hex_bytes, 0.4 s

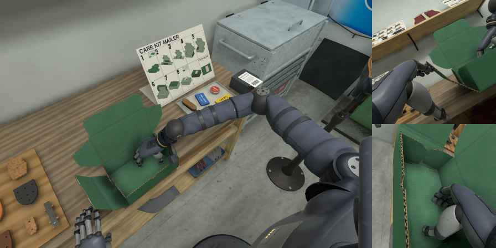R -117 741 392, -1 100 0, -99 -1 -12, 58, tips 15 10 124, 21 83 125, 4 83 125, -12 83 122, -27 85 109. L -238 692 154, -26 54 80, 28 83 -47, 96, tips 15 12 123, 20 -104 125, 4 -106 125, -12 -107 122, -28 -105 102. Base. Camera 1578, 3 78 63, 100 -4 0

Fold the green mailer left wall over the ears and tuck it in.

8008008008008008007047F38067FB800800800800800800800800800800800800AE56BF84D7A870C6910008008008008077E37F1800800800800800800800800800800800800
